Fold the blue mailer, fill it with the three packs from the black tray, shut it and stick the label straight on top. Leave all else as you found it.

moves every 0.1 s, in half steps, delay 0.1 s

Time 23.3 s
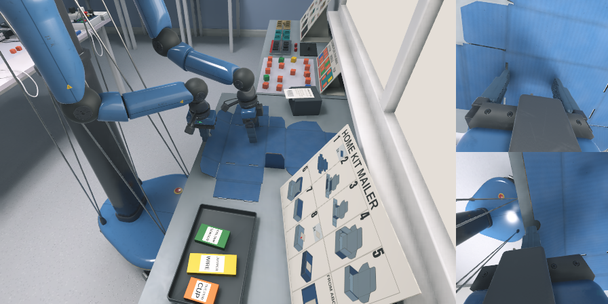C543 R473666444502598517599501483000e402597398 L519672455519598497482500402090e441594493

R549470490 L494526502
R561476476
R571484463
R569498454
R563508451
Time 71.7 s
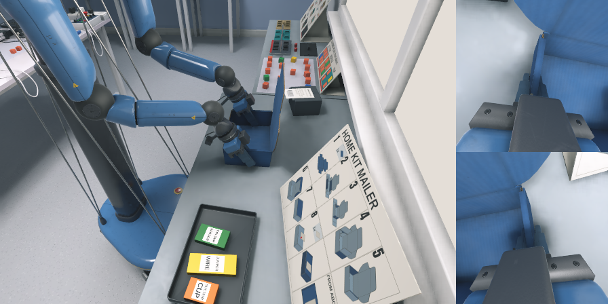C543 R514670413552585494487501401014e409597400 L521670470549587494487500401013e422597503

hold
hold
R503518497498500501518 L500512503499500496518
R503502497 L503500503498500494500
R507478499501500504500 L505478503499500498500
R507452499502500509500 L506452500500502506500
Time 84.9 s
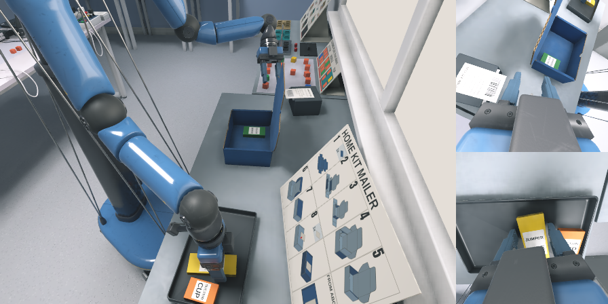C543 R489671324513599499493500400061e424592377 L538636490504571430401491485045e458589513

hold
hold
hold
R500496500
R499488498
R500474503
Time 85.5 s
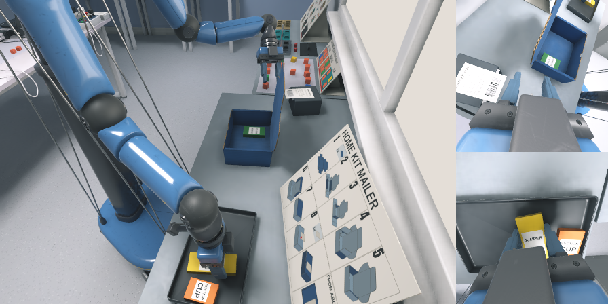C543 R489671324513599499493500400049e424592377 L538636490504571430401491485045e458589513

R504452523
R507438549
R511448580500502500500
R513464605
R516474615502502499500
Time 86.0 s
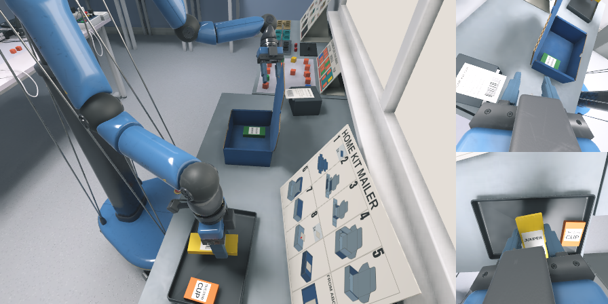C543 R491658337513599498492499400048e418595387 L538636490504571430401491485045e458589513

R516476618
R515476616
R515476616502502499500
R518476616
R522478615501502502500
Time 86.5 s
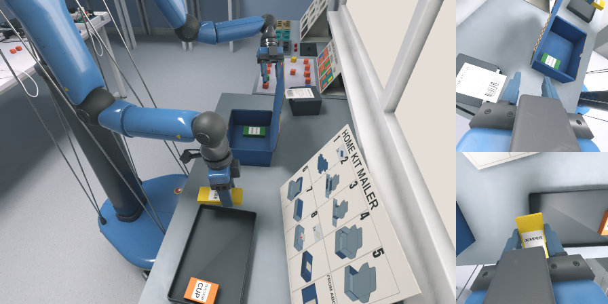C543 R495652369514599498490499400048e411597395 L538636490504571430401491485045e458589513

R531482613501502502500
R541488610
R551496606
R560500604503502500500
R563502604
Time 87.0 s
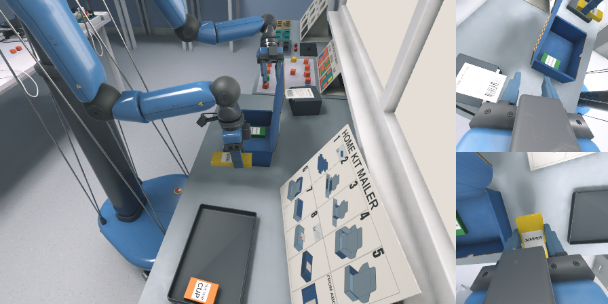C543 R506648399513599498489499401048e420595399 L538636490504571430401491485045e458589513

R560504607502502499500
R551506609
R539510601
R520506564
hold
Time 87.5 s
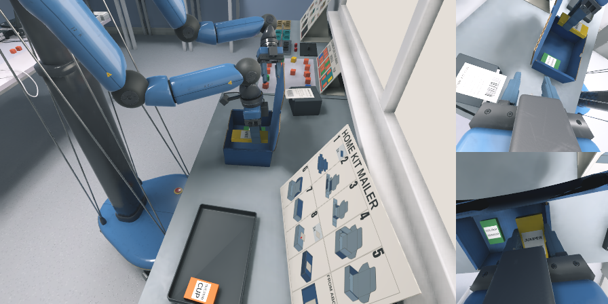C543 R519650426514599498487500401048e434590407 L538636490504571430402491485045e458589513

R501500502
hold
R500506500
R500538503
R501572504500502500500
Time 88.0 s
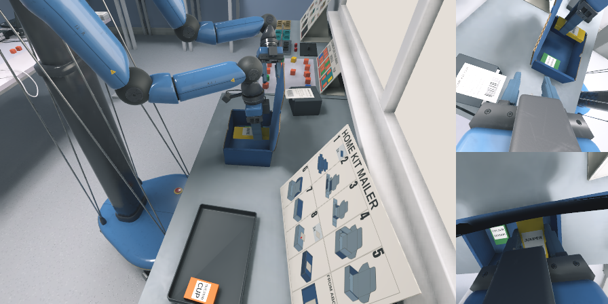C543 R520651427514599499487500401048e434590407 L537636490504571430401491485045e458589513

R501580502
R500568500
R499546498
R498528501500500500514
R498514501500500500510
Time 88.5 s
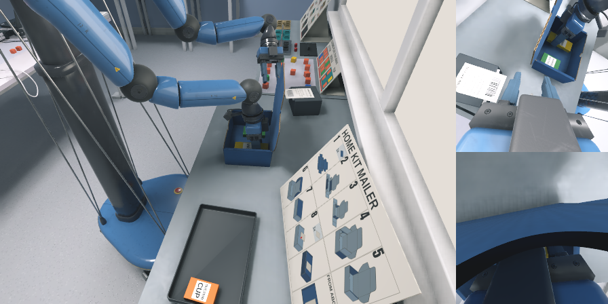C543 R520670428514599498487500401048e438589408 L538636490504571430401491485045e458589513

R500506500
hold
hold
hold
hold
hold
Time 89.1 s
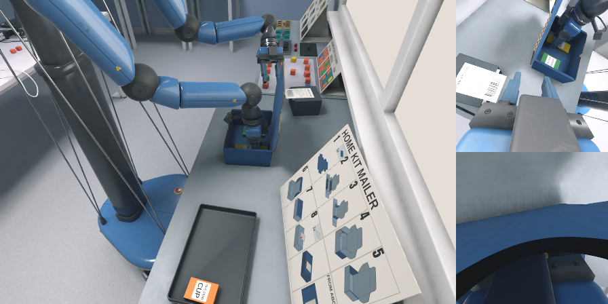C543 R520671428514599498487500401058e438589408 L538636490504571430401491485045e458589513

R499470498
R499440498
R500428500
R496430495500498500500
R482432470498492501500
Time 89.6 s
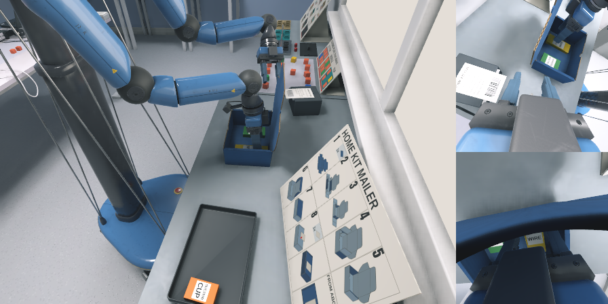C543 R519657427514599499487500401058e434590407 L538636490504571430401491485045e458589513

R463438442498484501500
R439464423498472504500
R420488413497462505527
R411498408497458505500
R411500408498458504500
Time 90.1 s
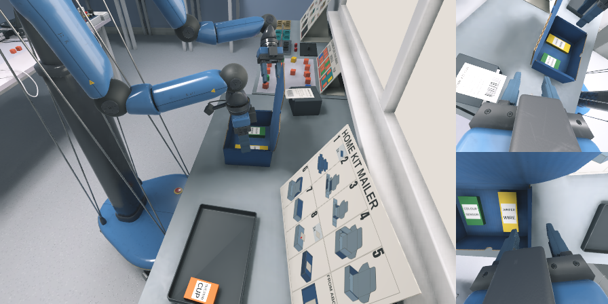C543 R505648409512599500511499401058e421595401 L538636490504571429401491485045e458589513

R421502404497458503500
R434506398495456504500
R455510389495456507500
R471512380497456505500
R479514373495458504500
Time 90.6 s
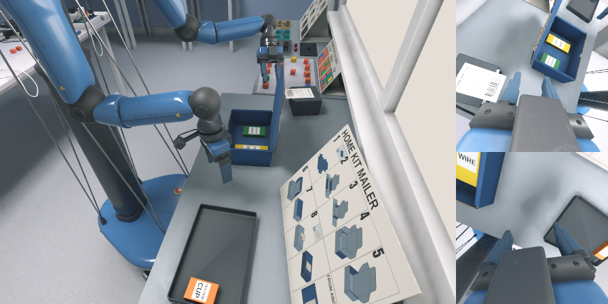C543 R487650378507600503554498416085e405597397 L537636490504571429401491485045e458589513

R480514372495458504500
R482514374495456504500
R482514374495456504500
R482516374495458504500
R482516374494458505500
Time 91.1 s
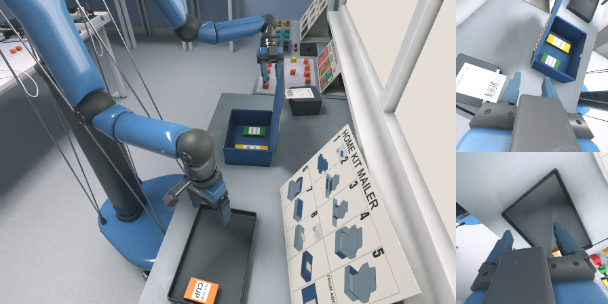C543 R482654343503600503583499444085e415596388 L538636490504571430401491485045e458589513

R482516374494456505500
R483516372495458504500
R484528377497472503500
R485538390498486501500
R490526433
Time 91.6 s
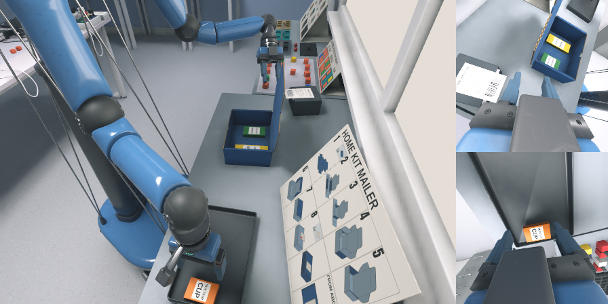C543 R477661311500600501596501472085e426589369 L538636490504571430401491485045e458589513

R495508475497498500500
R497500497
hold
hold
hold
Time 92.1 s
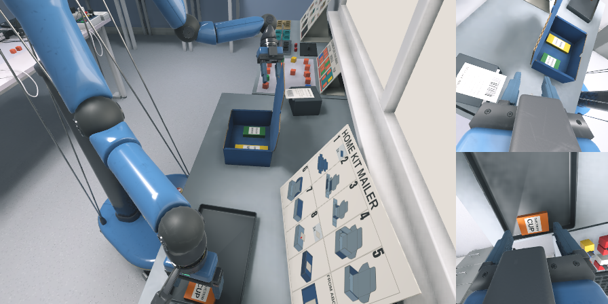C543 R477662308500600500596500472085e426588368 L538636490504571429401491485045e458589513

R502502499
hold
R500500500
hold
hold
R502522499
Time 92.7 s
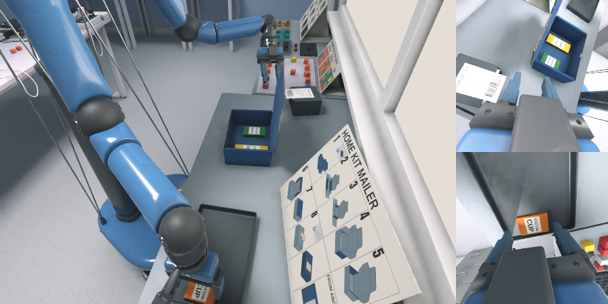C543 R477662307500600500596500472085e426588367 L538636490504571430401491485045e458589513

R503544500
R503542500
R502528499
R500516500
R498508501500500500473
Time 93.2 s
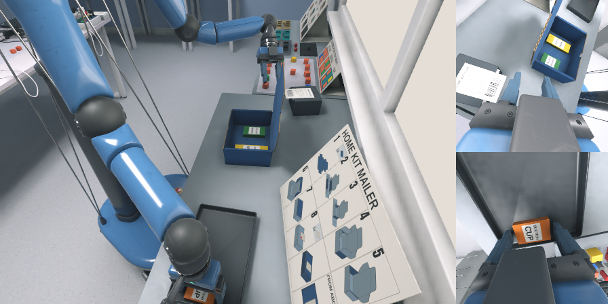C543 R477671307500600500596500472085e429586365 L538636490504571430401491485045e458589513

hold
hold
hold
hold
hold
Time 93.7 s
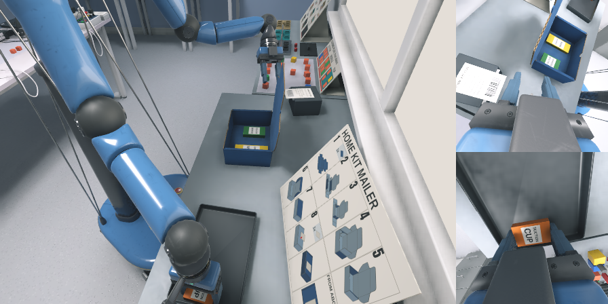C543 R477672308500600500596500472069e429586365 L538636490504571430401491485045e458589513

R500498500
R500488500
R501474504
R502454524500498500500
R506440553
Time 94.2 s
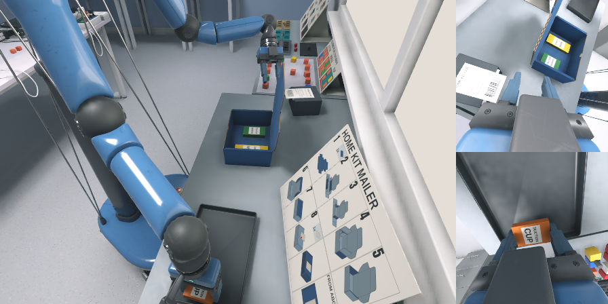C543 R478668308500600500596500473068e428587366 L538636490504571430401491485045e458589513

R512450587500498500500
R515468613500496500500
R517478622501496502500
R516480620503496500500
R514480622503496500500
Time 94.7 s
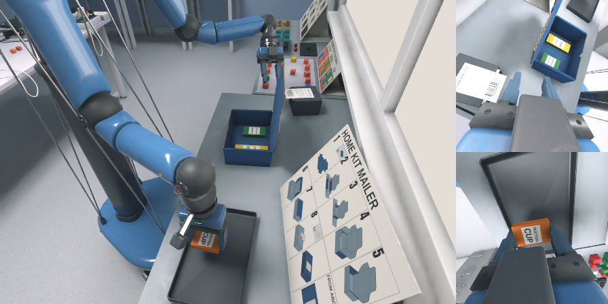C543 R482656338500600499597500476068e417595386 L538636490504571430401491485045e458589513

R514480625502496499500
R514480625502496499500
R514480625501496502500
R516482623501496502500
R517482622503496500500
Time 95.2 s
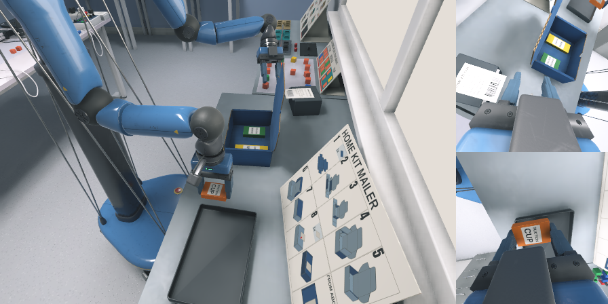C543 R486651372500600499598500480068e410597395 L537636490504571430401491485045e458589513

R525486618503496500500
R536490616
R546496616502496499500
R554502612
R558504611503496500500
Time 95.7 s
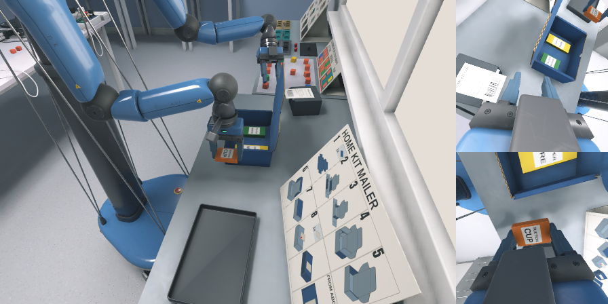C543 R496649404500600499599500483068e417596399 L538636490504571430401491485045e458589513

R561502611503496500500
R559502610500496500500
R558504611500496500500
R549508613
R536510606502498499500
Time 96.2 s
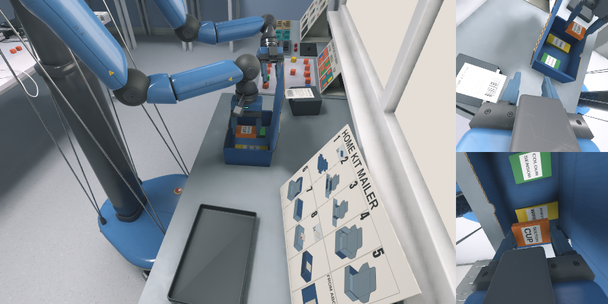C543 R512650434499600499599501486068e436589410 L538636490504571430401491485045e458589513

R519506568
hold
R500500503
hold
R500506500
